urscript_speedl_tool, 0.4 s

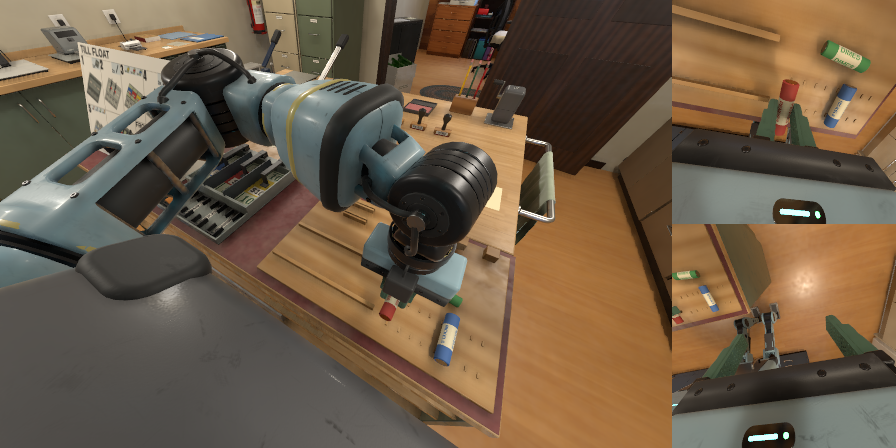R 350 149 -59, 0 100 0, 85 0 -52, 110. L 93 338 148, 1 100 0, 85 -1 -52, 19. Base. Head 32 49. Camera 406, 0 75 66, 100 0 0

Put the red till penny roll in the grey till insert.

speedl(in_tool([0.000, 0.000, 0.000, 0.00, 0.00, 0.00]), a=5) # right
rq_move(0) # right
speedl(in_tool([-0.003, -0.152, -0.001, 0.00, 0.00, 0.00]), a=5) # left
rq_move(254) # left
set_base([0.000, 0.000, 0.000])
set_head([0.00, 0.00])
